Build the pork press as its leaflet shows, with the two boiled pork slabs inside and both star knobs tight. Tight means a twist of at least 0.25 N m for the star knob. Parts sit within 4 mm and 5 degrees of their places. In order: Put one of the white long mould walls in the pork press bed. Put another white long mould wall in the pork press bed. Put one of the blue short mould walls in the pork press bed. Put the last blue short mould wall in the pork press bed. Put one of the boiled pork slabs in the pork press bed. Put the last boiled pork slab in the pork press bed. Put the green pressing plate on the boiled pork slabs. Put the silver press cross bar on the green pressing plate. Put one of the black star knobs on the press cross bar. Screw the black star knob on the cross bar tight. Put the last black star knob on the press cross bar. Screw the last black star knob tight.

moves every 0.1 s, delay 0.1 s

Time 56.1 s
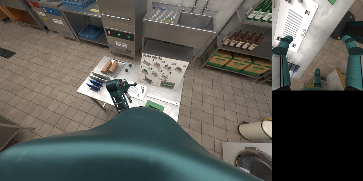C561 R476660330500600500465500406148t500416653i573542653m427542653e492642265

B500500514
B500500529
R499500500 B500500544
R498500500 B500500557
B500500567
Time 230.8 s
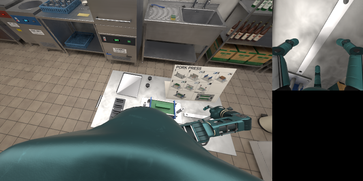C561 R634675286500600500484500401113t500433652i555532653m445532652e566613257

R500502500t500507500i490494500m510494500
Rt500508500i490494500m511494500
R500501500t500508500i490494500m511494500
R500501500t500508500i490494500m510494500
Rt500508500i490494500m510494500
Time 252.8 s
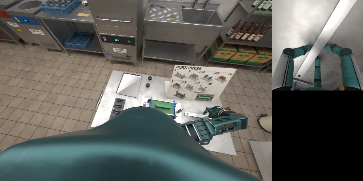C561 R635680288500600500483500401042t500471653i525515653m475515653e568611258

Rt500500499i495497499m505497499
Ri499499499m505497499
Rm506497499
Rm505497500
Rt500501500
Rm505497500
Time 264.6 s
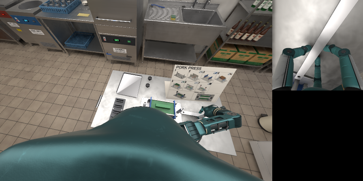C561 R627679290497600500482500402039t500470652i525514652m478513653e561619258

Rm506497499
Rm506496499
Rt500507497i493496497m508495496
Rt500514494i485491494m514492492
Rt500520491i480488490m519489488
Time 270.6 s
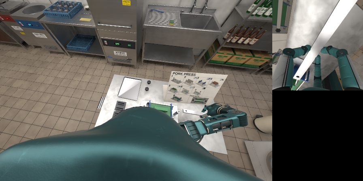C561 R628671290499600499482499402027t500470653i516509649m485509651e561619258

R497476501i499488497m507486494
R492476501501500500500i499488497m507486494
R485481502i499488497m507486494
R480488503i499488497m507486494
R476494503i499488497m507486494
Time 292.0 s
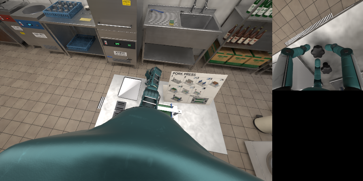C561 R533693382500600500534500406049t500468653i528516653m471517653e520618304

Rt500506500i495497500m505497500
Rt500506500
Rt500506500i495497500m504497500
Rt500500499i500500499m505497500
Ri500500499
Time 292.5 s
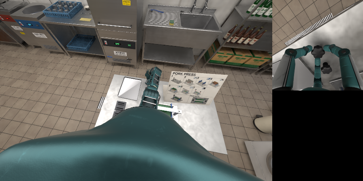C561 R533693382500600500534500406038t500474653i525514653m476514653e520618304

Rt500506498i493496498m505497498
Rt500513496i486492495m510494495
Rt500515495i483490493m512493493
hold
Ri484490493
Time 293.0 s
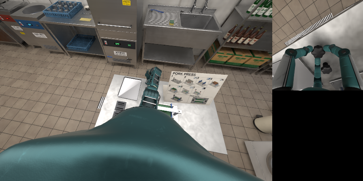C561 R533693382500600500534500406035t500475653i524514653m478512652e520618304

Ri484490493m512493495
Ri484490493
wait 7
Ri484489493m512494495
Ri484489493m512494495
Ri484489493m512494495
Ri484489493m512494495
Ri484489493m512494495
R500498500i484489493m512494495
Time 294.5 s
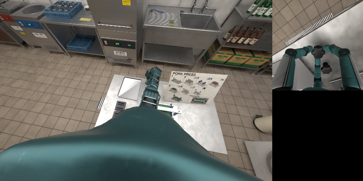C561 R533693382500600500534500406035t500475653i524514653m478513652e520618304

R500491500i484489493m512494495e500491500
R499482500i485489492m512494495e500482500
R500475500i485489492m512494495e500477500
R499474499i485489492m512494495e499479499
R500476499i485489493m512494495e500478499
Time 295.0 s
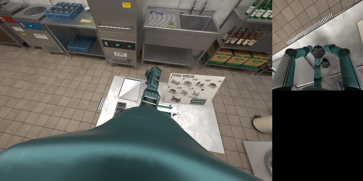C561 R533692382500600500534500406035t500475653i524514652m478513652e520619304

R500482500i485489493m512494495e500476502
Ri485489493m512494495
R500498500i485489493m512495495
Ri485489493m512495495
Ri485489493m512495495
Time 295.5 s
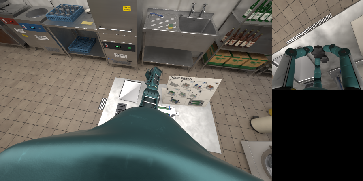C561 R533693382500600500534500406035t500475653i524514652m478513652e520618304

Ri485488493m512495495
Ri485488493m512495495
R500494497i485488493m512495495
R500487493i485488493m512495496
R499479487i485488493m512495496
R499473483i485488493m512495496
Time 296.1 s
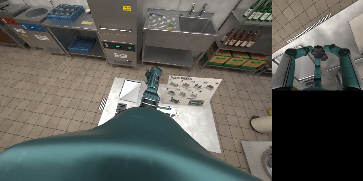C561 R533688379500600500534500406035t500475652i524514652m478513652e519623299

R499470480t501514495i483487492m514494494
R500470478499501500500t501515494i481486491m516493493
R501474475499502500500t501517493i480485489m518492491
R502479472499503500500t501516493i479485489m518492491
R504485468499504500500t501516493i480485489m518492492
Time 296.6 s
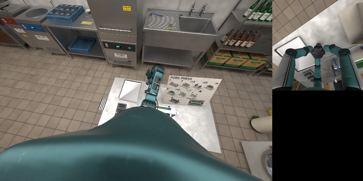C561 R533674367501600501532500405034t500476652i524514652m479512652e517631289

R504490466499504500500t501516493i480485490m517492492
R505492465499504500500t501516493i480485490m517492492
R506493465499505500500t501516493i480485489m517492492
R506493466500505501500t501516493i480485489m517493492
R505495466500505501500t501516493i480485489m517493492
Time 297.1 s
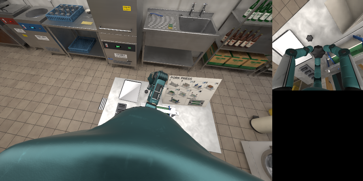C561 R535670350500600501524501403034t500476652i524514652m479512652e515638276

R504495465499505500500t501516493i480485489m517493492
R504495464499505500500t501516493i480485489m517493492
R506495464499505500500t501516493i480485489m517493492
R508496465499505500500t501516493i480485489m517493492
R512495466499505500500t501516493i480485489m517493492
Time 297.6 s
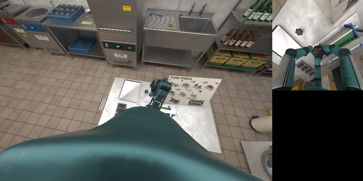C561 R538667331500600501515500401034t500476652i524514652m479512652e512642264

R515495467499505500500t501514494i482486491m514495494
R518495470499506500500t501516493i481485490m516494493
R520496472499506500500t501514494i482486491m514495494
R524497474499506500500t501513495i484487492m512496496
R527498476500506500500t501512496i485488493m510497497
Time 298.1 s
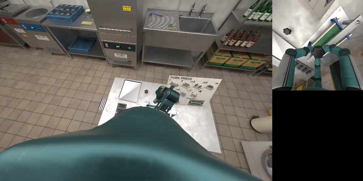C561 R548665316500600500505500400035t500476652i524514652m479512652e512643257

R529498480500506500500t501512495i484487492m510497496
R531499483499506500500t501512495i483486491m511497496
R533499485499506499500t501512495i483486491m511497496
R534500486499506499500t501512495i483486491m511497496
R534500486500506499500t501512495i483486491m511497496
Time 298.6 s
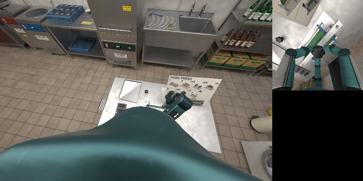C561 R564665307500600500494500400035t500476653i524514652m478513652e517642257

R533500487500506500500t501512495i483486491m511497496
R533500486500506500500t501512495i483486491m511497496
R533502486500506500500t501512495i483486491m511497496
R528510488500505499500t501512495i483486491m511497496
R522518491500504499500t501512495i483486491m511497496
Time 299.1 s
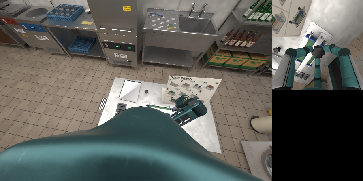C561 R580666300500600500484500401035t500476653i524514652m478513652e525640257

R512521495t501513495i481485490m513496495
R504519498t501515494i480484489m515495494
R500512500t501514494i481485490m513496495
Rt501512495i485487492m511498496
Rt501512495i485487492m511498496
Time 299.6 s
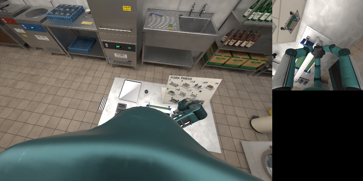C561 R583674299500600500483500402035t500476652i524514652m478513652e525641256

Rt501512496i484486492m511498497
Rt501512495i483486491m511498496
Rt501512495i483486491m511498496
Rt501512495i483486491m511498496
Rt501512495i483486491m511498496
Rt501512495i483486491m511498496
Rt501512495i483486491m511498496
Rt501512495i483486491m511498496
Rt501512495i483486491m511498496
Rt501512495i483486491m511498496
R500501500t501512495i483486491m511498496
R500502499t501512495i483486491m511498496
R500503499t501512495i483486491m511498496
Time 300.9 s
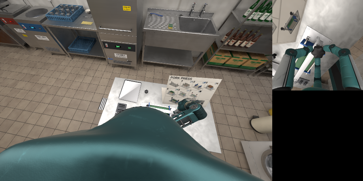C561 R583674299500600500483500402035t500476653i524514652m478513652e524641255

R500504499t501512495i483486491m511498496
Rt501512495i483486491m511498496
R500502500t501512495i483486491m511498496
R500501500t501512495i483486491m511499496
R500501500t501512495i483486491m511499496
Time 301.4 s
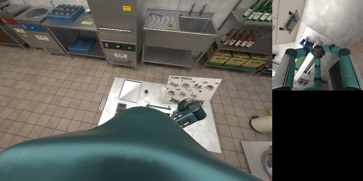C561 R583676299500600500483500402035t500476653i524514652m478513652e524641255

R500501499t501512495i483485491m511499496
Rt501512495i483485491m512499496
R500501500t501512495i483485491m512499496
R500501500t501512495i484485491m512499496
R500502500t501512495i484485491m512499496
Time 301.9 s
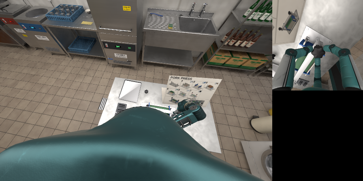C561 R583676298500600500483500402035t500476653i524514652m478513652e524641255

Ri484485491m512499496
Ri484485491m512499496
R499501500t501512496i484485492m512499497
Rt501512496i484485492m512499497
R500502500i484485491m512499496
Rt501512495i483485491m512499496
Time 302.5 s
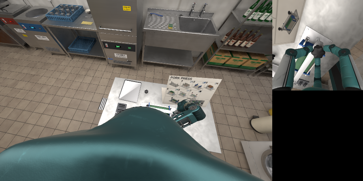C561 R583677298501600500483500402035t500476653i524514652m478513652e523641255

R500502499t501513495i482484491m513499496
Rt501512495i484485491m512499496
R500501499t501512495i484485492m512499496
R500501499t501513495i483484491m514498495
R500502500t501515494i480483489m516497494
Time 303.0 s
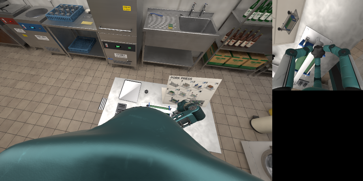C561 R583677298500600500483500402035t500476653i524514652m478513652e523641255

Rt501516493i479482488m518496493
R500499499t501516493i480483489m518496493
Rt501516493i481483490m518496493
Rt501517493i481483490m518496493
Rt501516493i481483490m518496493
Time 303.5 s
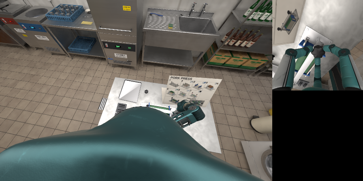C561 R583678298500600500483500402035t500476653i524514653m478512652e523641254

Rt501516493i481483489m517496493
Rt501516493i481483489m517497493
Rt501516493i481483489m517497493
Rt501516493i481483489m517497493
Rt501516493i481483489m517497493
Rt501516493i481483489m517497493
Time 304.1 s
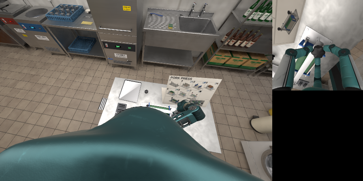C561 R583678298500600500483500402034t500476652i524514653m479512652e523641255

Rt501516493i481483489m517497493
Rt501516493i481483489m517497493
Rt501516493i481483489m517497493
Rt501516493i481483489m517497493
Rt501516493i481483489m517497493
Rt501516493i481483489m517497493
Rt501516493i481483489m517497493
Ri480488491m517490492
Rt500514494i482490492m515491493
Rt500513495i483490493m513492494
Rt500512495i484491493m512493494
Ri485491494
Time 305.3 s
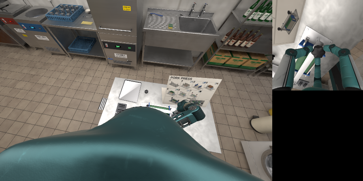C561 R583678298500600500483500402035t500476653i524514653m479512652e523641255

Rt500511496m511494495
Ri486492494
hold
Rt500511496
hold
Rt500510496m510494495
Rm510494496
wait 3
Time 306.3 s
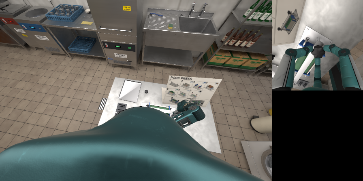C561 R583678298500600500483500402035t500475653i524514653m478512652e523641255

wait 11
Rt500507497i490494496m507496497
Rt500502499i497498499m502499499
Rt500499500i501500500m499500500
Rt500499500i501501500m499501500
R500500500t500498500i502501500m498501500
Rt500498500i502501500m498501500
Rt500496500i503502500m497502500
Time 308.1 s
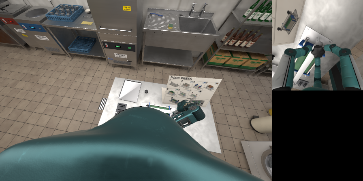C561 R583678298500600500483500402040t500473653i527515653m477514652e523641255

Rt500497500i502501500
Rt500497500i500500499
Rt500499500
Ri499499499
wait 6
R500500500500497500500
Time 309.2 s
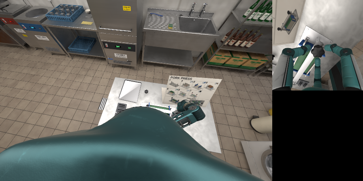C561 R583678298500600500483500402045t500469653i527516652m474515652e523641255

R500500500500486500500
R500500500500474500500
R500500500500471500500
R500499500500481500500
R500500500
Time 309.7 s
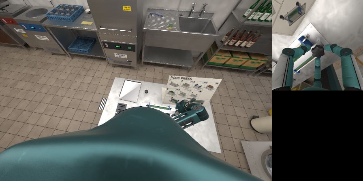C561 R583678298501600500517500401045t500469653i527516652m474515652e528640256

hold
hold
hold
hold
hold
Rt500504499i498499500m503498500
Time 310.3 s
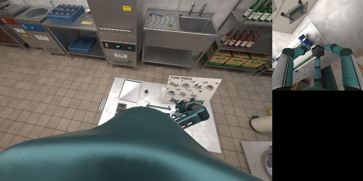C561 R583678298501600500517500401045t500469653i527516652m474515652e528640256

Rt500506499i496498500m504498500
Rt500506500
Rt500504500i496498500m504498500
Rt500504500i496498500m504498500
Rt500505500i496498500m504498500
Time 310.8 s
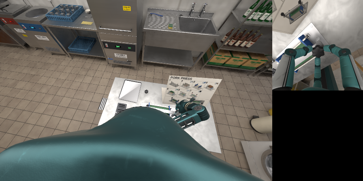C561 R583678298501600500517500401033t500476652i523513653m479512653e528640256

Rt500499500i501500500m501499500
Rt500503498i496498498m504498498
R500500500t500506497i492495496m508495496
Rt500509497i488493495m511494495
hold
Rt500508497
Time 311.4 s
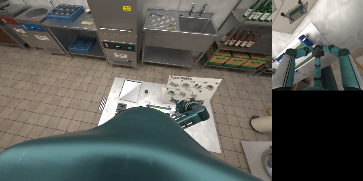C561 R583678298501600500517500401031t500477652i522513652m480511652e528640256

hold
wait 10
R500500500500501500500
R500500500500507500500
R500500500500513500500
R500500500500516500500
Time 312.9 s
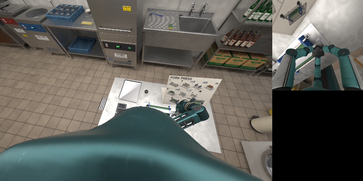C561 R583678299500600500508500400031t500477652i522513652m480511652e527640256

R499500500500516500500
R499500500500516500500
R500500500500516500500
R500500500500517500500
R500500500500517500500
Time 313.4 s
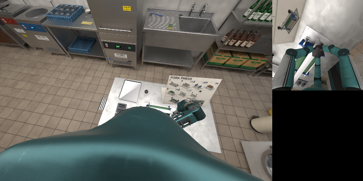C561 R583678299500600500479500402031t500477652i522513652m480511652e523641255

R500499500500516500500
R500499500500516499500
R499500500500516499500
R499500499500515500500
R500500499500509500500
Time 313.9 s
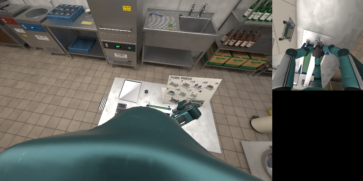C561 R583678299500600500453500412031t500477652i522513652m480511652e519642254

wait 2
R500500499500500500500t500506498i493496497m507496497
Rt500502499i498499499m502499499
Rt500499500i501500500m499500500
Rt500499500i501501500m499501500
Rt500498500i502501500m498501500
Rt500498500i502501500m498501500
Rt500495500i504502500m495503500
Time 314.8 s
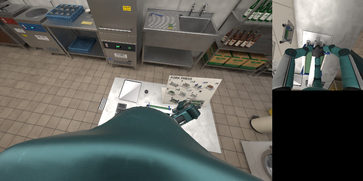C561 R583678298500600500450500413035t500474652i524514652m478513652e519642254

Rt500495500i503501500
hold
hold
hold
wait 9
R500500500500497500500
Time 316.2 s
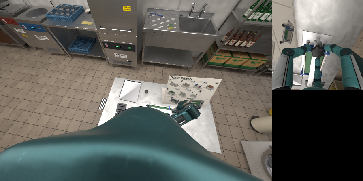C561 R583678298500600500450500413045t500469652i526515652m474515652e519642254

R500500500500486500500
R500500500500474500500
R501499500500468500500
R501499500500467500500
R501500501500467501500
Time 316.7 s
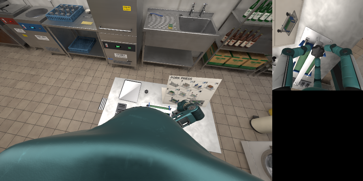C561 R583678298501600500489500401045t500469652i526515652m474515652e524641255

R500500501500470501500
R500500500500482500500
R500500499
hold
hold
